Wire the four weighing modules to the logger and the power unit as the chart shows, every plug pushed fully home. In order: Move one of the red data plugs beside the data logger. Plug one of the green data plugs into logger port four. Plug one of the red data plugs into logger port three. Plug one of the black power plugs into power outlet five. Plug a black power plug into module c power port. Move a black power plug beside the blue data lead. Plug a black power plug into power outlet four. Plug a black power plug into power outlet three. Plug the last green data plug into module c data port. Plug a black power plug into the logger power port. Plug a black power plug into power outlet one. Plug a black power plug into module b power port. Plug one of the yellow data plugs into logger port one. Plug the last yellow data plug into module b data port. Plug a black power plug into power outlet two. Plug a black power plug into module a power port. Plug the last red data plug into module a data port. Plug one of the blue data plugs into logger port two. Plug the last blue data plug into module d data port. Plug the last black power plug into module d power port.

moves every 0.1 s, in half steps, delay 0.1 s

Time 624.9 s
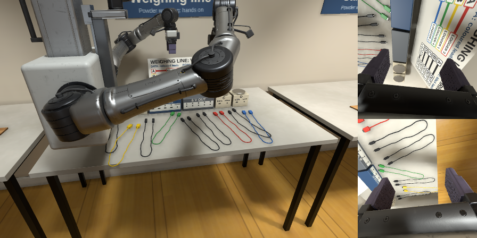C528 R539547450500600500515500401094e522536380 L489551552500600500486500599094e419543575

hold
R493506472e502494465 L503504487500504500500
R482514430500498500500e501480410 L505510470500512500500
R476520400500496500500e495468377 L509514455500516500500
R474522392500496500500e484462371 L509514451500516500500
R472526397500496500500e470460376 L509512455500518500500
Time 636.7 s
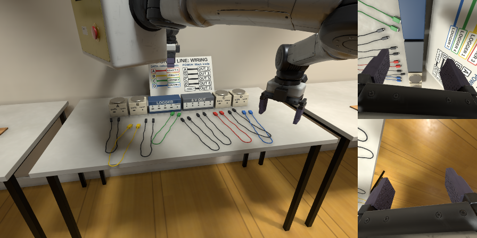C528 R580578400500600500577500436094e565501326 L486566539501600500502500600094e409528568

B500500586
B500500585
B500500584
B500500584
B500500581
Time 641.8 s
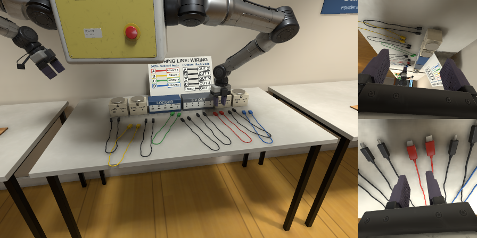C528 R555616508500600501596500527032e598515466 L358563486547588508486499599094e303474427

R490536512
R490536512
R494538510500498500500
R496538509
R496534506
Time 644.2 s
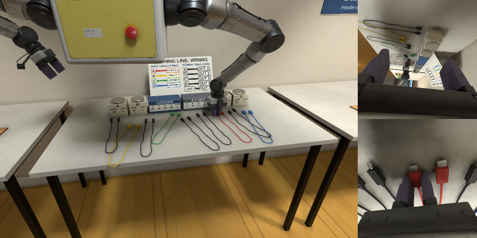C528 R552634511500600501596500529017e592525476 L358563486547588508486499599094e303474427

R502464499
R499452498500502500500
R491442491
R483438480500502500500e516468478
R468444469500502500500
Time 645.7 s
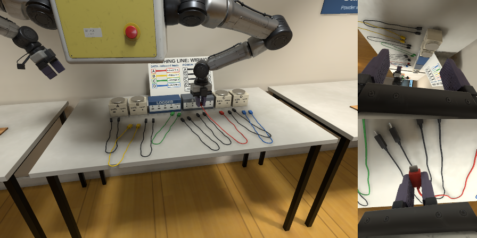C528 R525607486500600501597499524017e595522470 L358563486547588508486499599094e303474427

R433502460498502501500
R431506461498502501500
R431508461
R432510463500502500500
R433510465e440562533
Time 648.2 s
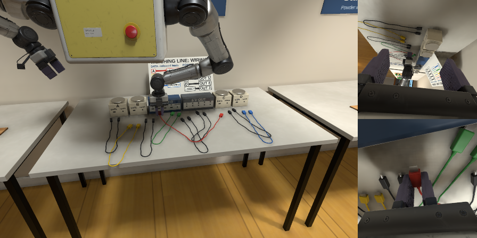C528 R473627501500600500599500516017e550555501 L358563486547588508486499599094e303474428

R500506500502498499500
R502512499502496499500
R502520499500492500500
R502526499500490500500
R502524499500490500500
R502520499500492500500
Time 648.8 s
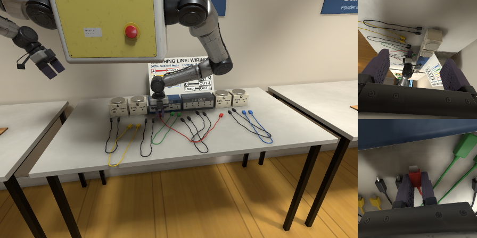C528 R473631501501600501598499521017e549556500 L358563486547588508486499599094e303474428

R503514501500494500500
R502508499
hold
hold
hold
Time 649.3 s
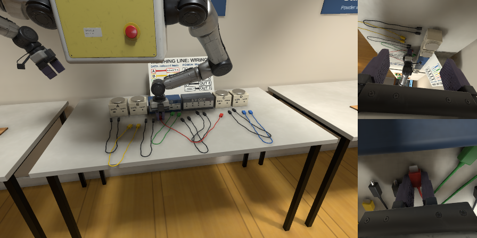C528 R474634501500600501597499525017e549556500 L358563486547588508486499599094e303474428

R500500500500500500515
R500500500500500500512
hold
hold
hold
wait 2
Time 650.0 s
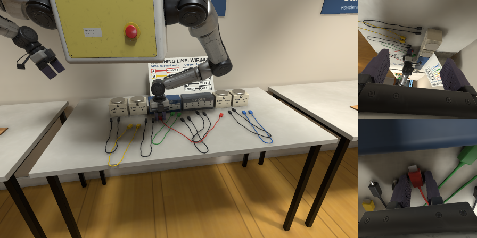C528 R474634501500600501597499525029e549556500 L358563486547588508486499599094e303474428

hold
R500496500
R498488501
R498478501
R500472500
R503470501500508500500e510486506
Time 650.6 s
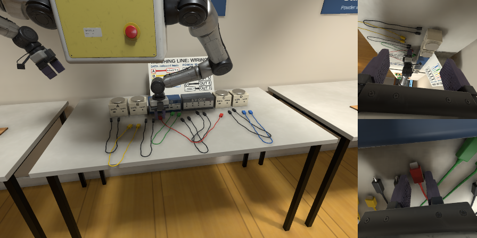C528 R473631501500600501597499525029e549556500 L358563486547588508486499599094e303474428

R506470504503516501500e513488503
R515474508504524500500
R523482511504528500500
R529492512504530500500
R531500516506530499500
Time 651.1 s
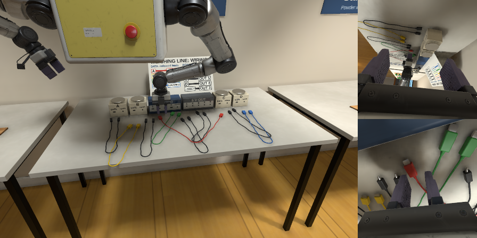C528 R477624503500600504600499507029e554553499 L358563486547588508486499599094e303474428

R529502517506530499500
R529502517504530500500
R529502517504530500500
R529502517504528500500e520496487
R522502513504522500500e516494492
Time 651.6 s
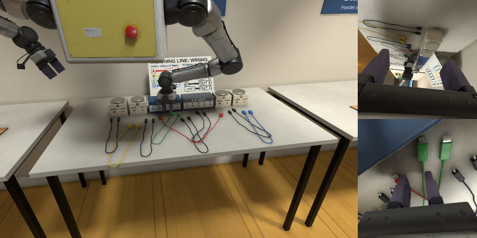C528 R485625507503600508598499479029e560553494 L358563486547588508486499599094e303474428

R516500510504516500500
hold
R503500501
hold
hold
R500506500
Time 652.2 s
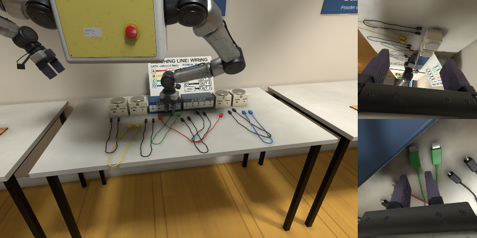C528 R488625509503599510595500470029e563552493 L358563486547588508486499599094e303474428

R501512502
R502520504
R501524506
R501526506
R503524505
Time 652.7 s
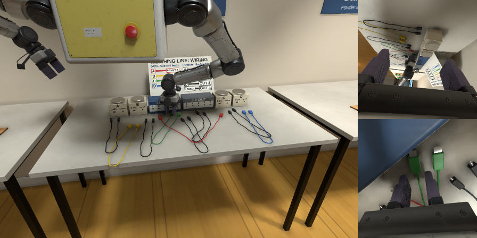C528 R488629510503599510595500470029e562554492 L358563486547588508486499599094e303474428

R504520503
R502516504
R501512502
R501508502
hold
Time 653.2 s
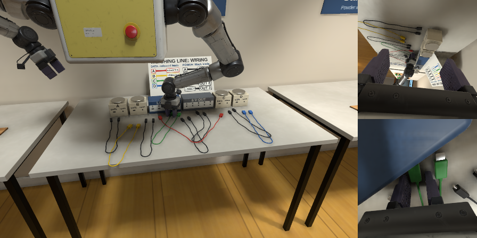C528 R489634511503599510595500470029e561556491 L358563486547588508486499599094e303474428

hold
hold
R498500501500500500471
hold
R500500500
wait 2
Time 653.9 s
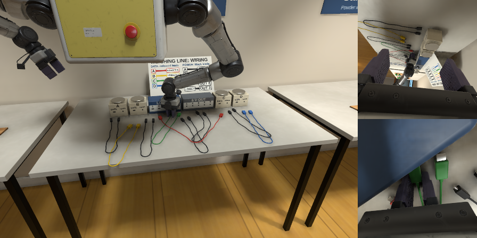C528 R488634511503599510595500470018e560556491 L358563486547588508486499599094e303474428

hold
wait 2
R500496500
R499494498
R499490498
R499490498500498500500
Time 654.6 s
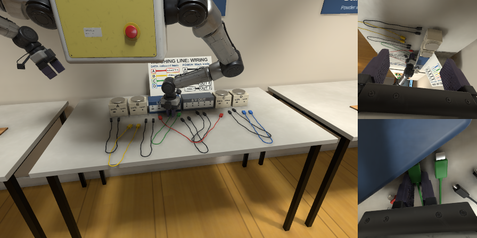C528 R488633510503599510595500470017e561556491 L358563486547588508486499599094e303474428

R501488497500492500500
R504488498500484500500
R504488498500476500500e506482512
R502488499500472500500e505480515
R503488501500470500500
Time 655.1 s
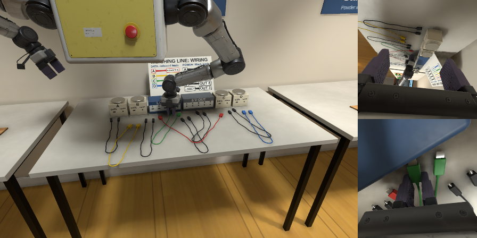C528 R489630510502599510599500483017e562553493 L358563486547588508486499599094e303474428

R504490500500470500500
R505490502500470500500
R505492504500472500500
R501494506500476500500
R500498504500484500500
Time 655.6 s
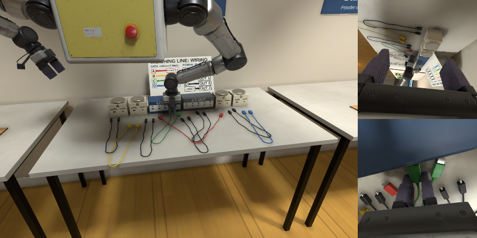C528 R490628511499599510599500510017e564549495 L358563487547588508486499599094e303474428

R500500504500492500500
R499500503
R499500503
hold
R500500500
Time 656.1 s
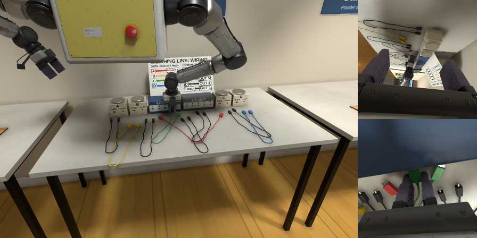C528 R490627512499599510599500515017e564548496 L358563486547588508486499599094e303474428

hold
hold
R501500502500498500500
R504500503
hold
hold
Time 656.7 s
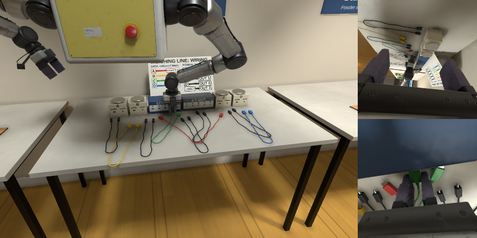C528 R490627512498599510599500516017e564547496 L358563486547588508486499599094e303474428

hold
R499500503
R498500505
R497500508
hold
R498500505
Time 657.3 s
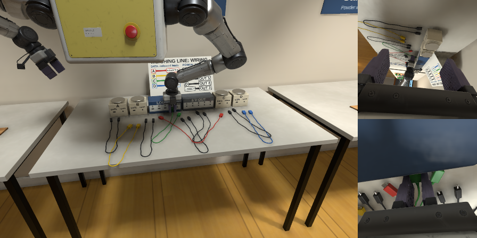C528 R490627513498599510599500516017e564547496 L358563486547588508486499599094e303474428

R499500507
R498498510
R498500510
R497500513
R496500513
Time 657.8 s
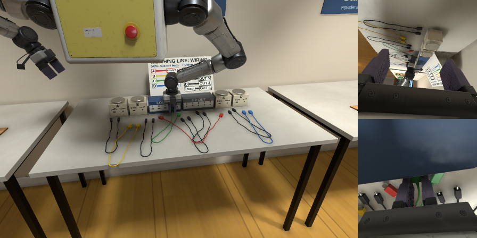C528 R490627514498599510599500516017e563547497 L358563486547588507486499599094e303474428

hold
R497500513
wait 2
R496500513
R497500515503500501500
R496500518
R497498520e496494509
R495498521
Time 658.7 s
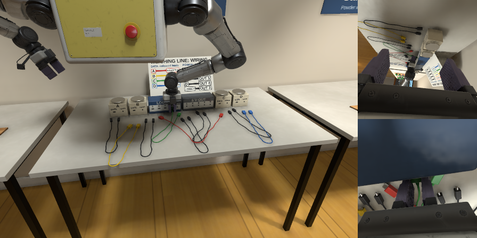C528 R490627514498599510599500516017e563547497 L358563486547588507486499599094e303474428

R497500520
hold
hold
hold
R497498520
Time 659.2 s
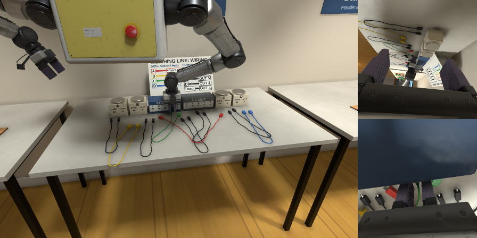C528 R490627515498599510599500516017e563546498 L358563486547588507486499599094e303474428

R496498522
R495498525
hold
hold
R497500520
R497500515
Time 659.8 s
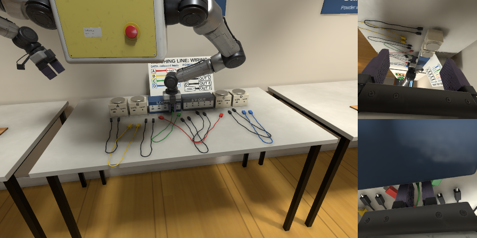C528 R490627515499600509599500516017e563546498 L358563486547588507486499599094e303474428

R498500510
R497498504
R497498499
R499498494
hold
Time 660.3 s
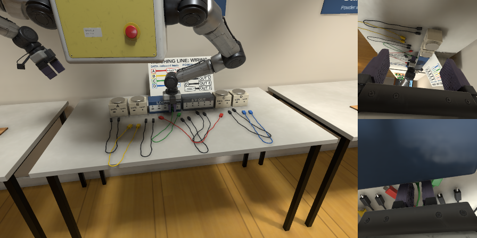C528 R490627515498599511599500516017e563547498 L358563486547588508486499599094e303474428

hold
hold
R499498494500500500514
R499498494500500500509
hold
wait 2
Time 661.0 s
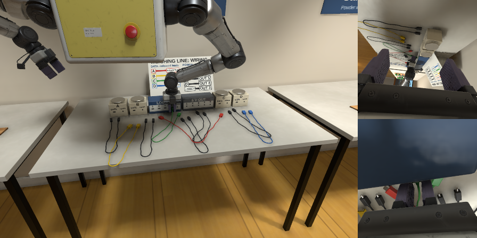C528 R490627515498599511599500516019e563547497 L358563487547588508486499599094e303474428

hold
hold
hold
hold
R502490499
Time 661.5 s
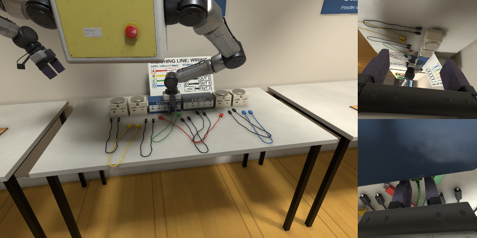C528 R490627514498599511599500516026e563547497 L358563486547588508486499599094e303474428

R501480497
R502466495
R510456493498502501500
R534456492498510501500e537468490
R562466489497516499505e553462475
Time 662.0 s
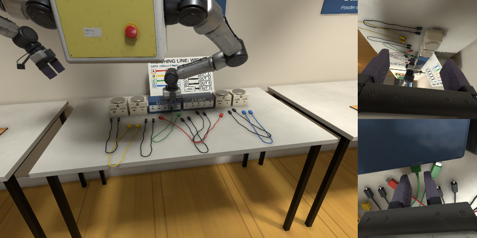C528 R490620513498599511599500516026e566544497 L358563486547588508486499599094e303474428

R583482487496520500500
R589496486496522500500
R591502485496522500500
R591500485496520500497
R590500488496520500500
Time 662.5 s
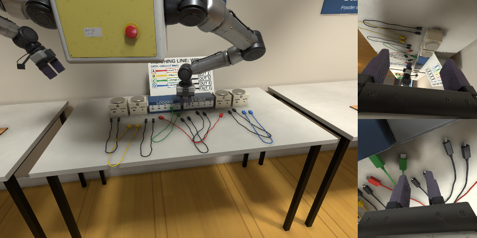C528 R511616510500600508600500498031e582535486 L358563486547588508486499599094e303474428

R590502488496520500500e546458450
R588502489496522500507
R591500489496522500500
R591500489496520500500
R589502490497520499500
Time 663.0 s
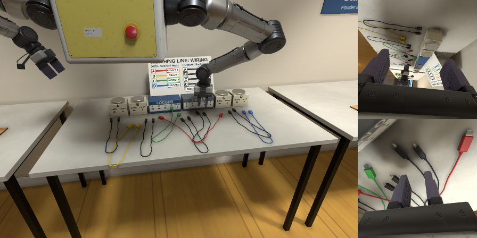C528 R535616507500600504598500479028e594525471 L358563486547588508486499599094e303474428

R586504492498520501500
R580510493496520502500
R557524493497516499500
R529536496497510499500
R508536498
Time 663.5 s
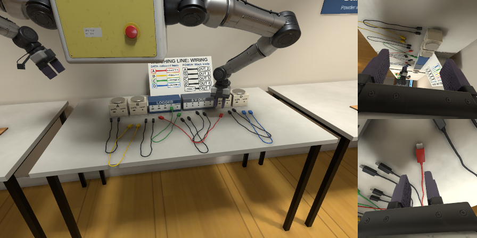C528 R556619504501600501592500462028e599518461 L358563486547588508486499599094e303474428

R502528499500502500500
R503514501
hold
R500500500
hold
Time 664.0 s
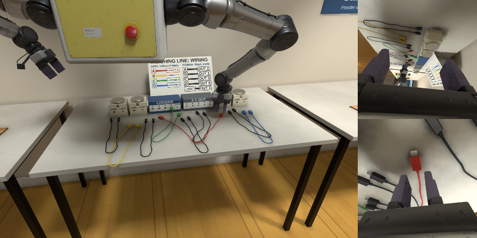C528 R557625504500600500592500460028e598521462 L358563486547588508486499599094e303474428

R500502500
R501506502
R502510504
R504518507500502500500e494506514
R505526509
R504528507
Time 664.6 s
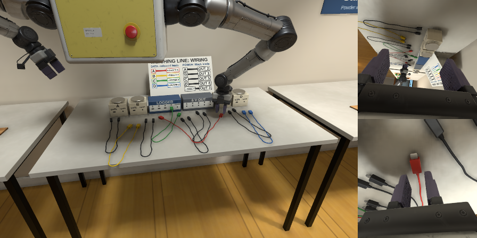C528 R557627505500600500591500459028e597522464 L358563486547588508486499599094e303474428

R501526502
R500522500
R500516500
R500510500
R500506500
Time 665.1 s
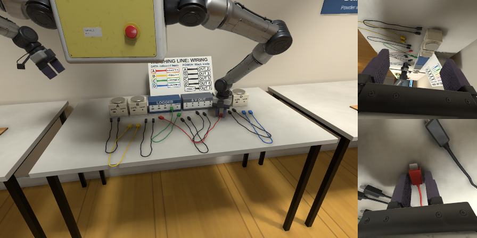C528 R558633506501600500591500459028e595526466 L358563486547588508486499599094e303474428

R500504500
hold
hold
hold
R500500500500502500472
hold
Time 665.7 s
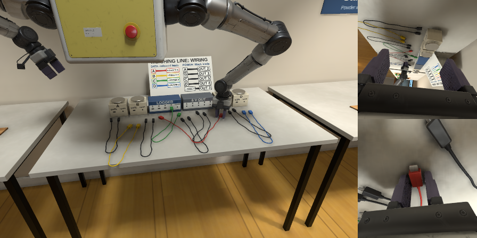C528 R558634506500600500591500459028e595526467 L358563486547588508486499599094e303474428

R500500500500500500500
hold
hold
hold
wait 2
R501492502
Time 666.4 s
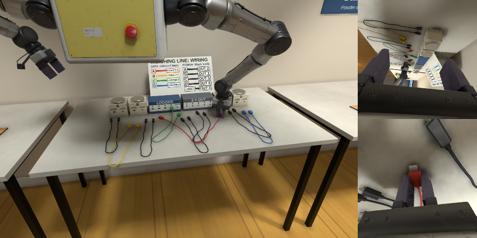C528 R558634506500600500591500459017e595526467 L358563486547588508486499599094e303474428

R501484502
R501470502500498500500
R497458499500496500500
R492444497500494500500
R482436496500492500500
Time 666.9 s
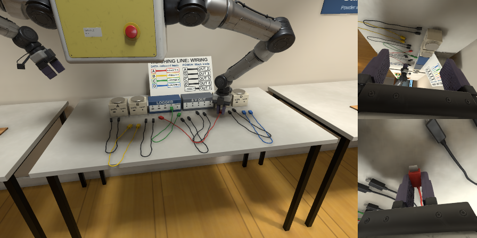C528 R557627506501600500592500460017e597523465 L358563486547588508486499599094e303474428

R464440491500490500500
R449454483500488500500
R436468476500488500500
R428476474498488501500e492508520
R428482474498488501500e489512526
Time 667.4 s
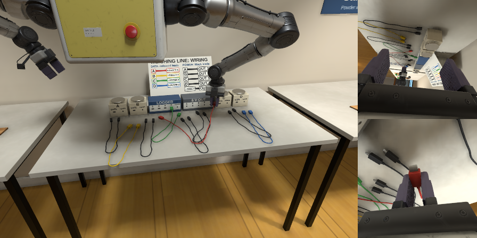C528 R545614502501600501595500470017e598519462 L358563486547588508486499599094e303474428

R430482477500486500500
R427486476500488500500
R425488476500488500500
R423492476498488501500
R422496479498488501500
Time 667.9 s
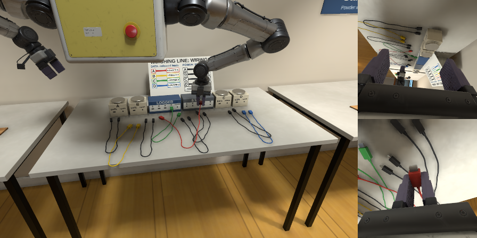C528 R526610495501600501598499481017e594524470 L358563486547588508486499599094e303474428

R422498479500488500500e462542549
R422500479500488500500e457544551
R422504484500488500500e451546550
R424506487500488500500e445548546
R422506488500488500500e441548543
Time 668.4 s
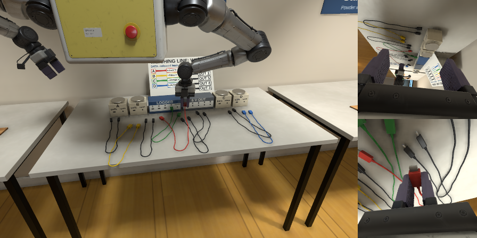C528 R506610490501600500600499492017e584536482 L358563486547588508486499599094e303474428

R424508487500488500500e439546543
R425512489501488502500e433544541
R428518494501488502500
R440530510498488501500
R460540527498488501500
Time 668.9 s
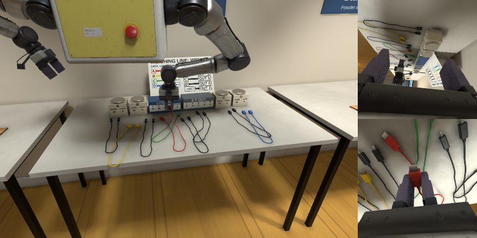C528 R486614488500600501600500503017e567548493 L358563486547588508486499599094e303474428

R482544540500490500500
R499540546500490500500
R504534547500490500500
R502528548501492502500
R499520546501494502500e487492518
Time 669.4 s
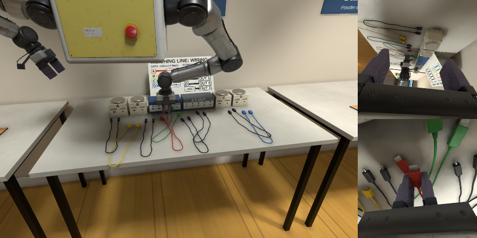C528 R483624499500600500599500512017e560551497 L358563486547588508486499599094e303474428

R496512540502494499500
R494508537
R494506532500498500500
R496504527
R497502521
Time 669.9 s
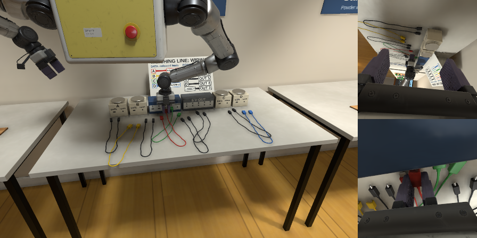C528 R481627509500600500599500516017e556550501 L358563486547588508486499599094e303474428

R497500515
R498500510
hold
hold
hold
R499500503
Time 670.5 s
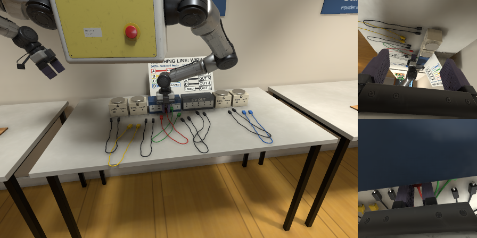C528 R481627512500600501599500516017e555549502 L358563486547588508486499599094e303474428

R498500505
R498500505
R498500505
R499500507
R499500507
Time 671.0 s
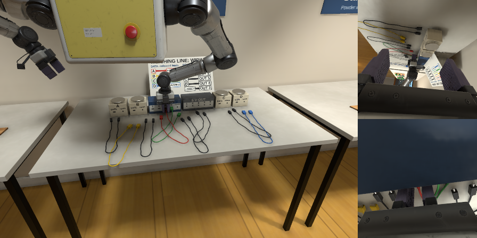C528 R481627513500600500599500516017e555549502 L358563486547588508486499599094e303474428

R499500507
R498498510
hold
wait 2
R498500510
R498500514
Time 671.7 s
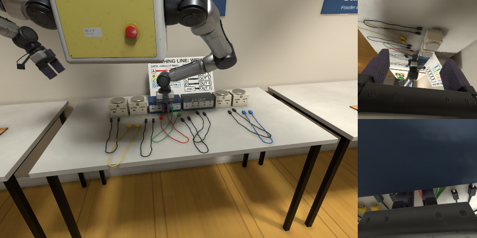C528 R481627514500600500599500516017e554549503 L358563486547588507486499599094e303474428

R497500515
R497500517
R496500518503500501500
R495500521
R495500521
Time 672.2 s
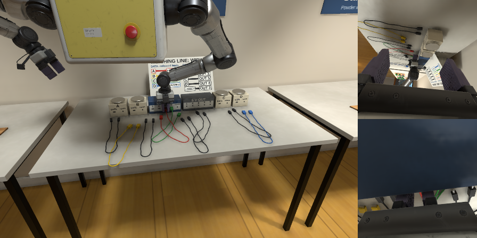C528 R480627515500600500599500516017e554549503 L358563486547588507486499599094e303474428

R497500520
hold
hold
R497500515
R497500511
R498500505
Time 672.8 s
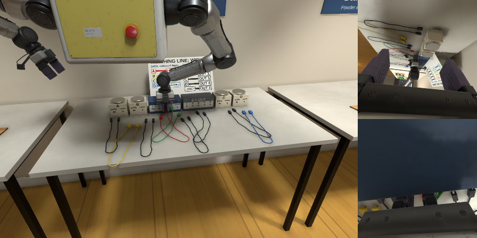C528 R480627516500600500599500516017e554549503 L358563486547588507486499599094e303474428

R498500501
R498500496
R498498492500500500500
R500498491
hold
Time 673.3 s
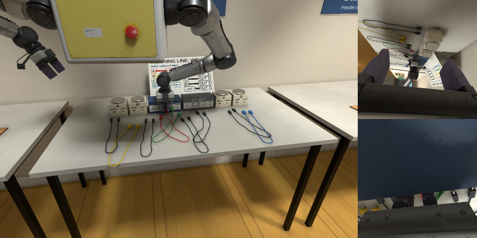C528 R480628516500600501599500516017e554549503 L358563487547588508486499599094e303474427

hold
R500498491500500500515
R500498491500500500509
hold
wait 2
R501500497
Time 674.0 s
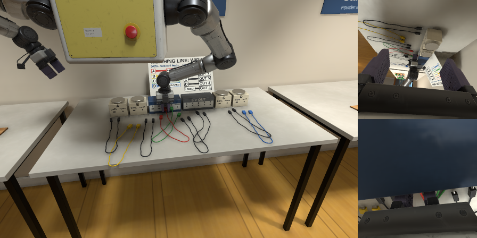C528 R480627515500600501599500516025e554549502 L358563487547588508486499599094e303474428

hold
hold
hold
R501492497
R503482496e505486506
